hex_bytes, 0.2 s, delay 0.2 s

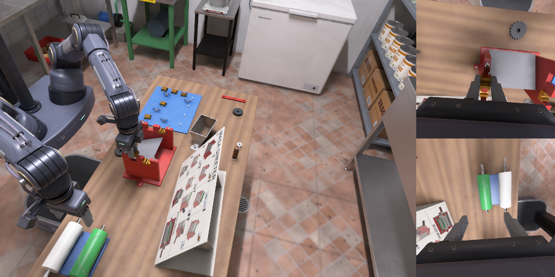R -298 700 333, 0 100 0, -97 0 25, 75. L -210 784 634, 0 100 0, 22 0 97, 21. Base. Camera 933, 6 73 68, 100 -8 0

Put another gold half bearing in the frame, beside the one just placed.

80080080080080080051781C80C80E800800800FF0800800800
